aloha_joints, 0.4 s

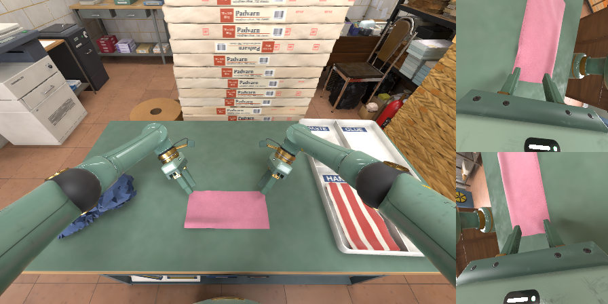R joints 63 16 -77 37 141 -105 -36, 473 -124 876, -45 50 -74, 85 0 -52, 46. L joints 59 16 -64 37 132 -112 -32, 473 134 878, -45 -50 -74, -86 0 52, 46. Torso joints 419. Base. Head 0 48. Camera 120 0 1455, 67 0 -74, 0 -100 0
[1.029, 0.277, -1.123, 0.654, 2.311, -1.947, -0.561, 0.42, 1.092, 0.278, -1.345, 0.638, 2.466, -1.840, -0.622, 0.42, 0.419, 0.000, 0.000, 0.000, 0.001, 0.836]

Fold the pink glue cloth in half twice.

[1.021, 0.409, -1.103, 0.854, 2.296, -1.922, -0.526, 0.46, 1.111, 0.415, -1.335, 0.848, 2.418, -1.784, -0.578, 0.49, 0.419, 0.000, 0.000, 0.000, 0.000, 0.836]
